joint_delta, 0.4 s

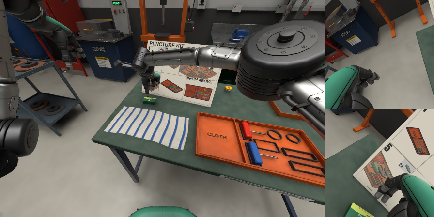R joints 114 -2 -115 61 79 -65 78, 644 72 928, -1 0 -100, 99 -15 -1, 49, tips 15 15 124, 24 78 126, 6 79 125, -10 40 66, -21 39 60. L joints 72 32 -11 95 30 -115 18, 578 324 1113, 0 0 -100, -98 -17 0, 96, tips 15 12 123, 21 -106 124, 4 -106 125, -13 -107 122, -28 -104 102. Torso joints 209. Base. Head 0 34. Camera 160 0 1262, 72 0 -69, 0 -100 0

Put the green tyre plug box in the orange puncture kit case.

R454507516516434500534501t500500500i500500500m500500500r500500499l500500500 L497500500500500502500500 T501 B500500500 E500500
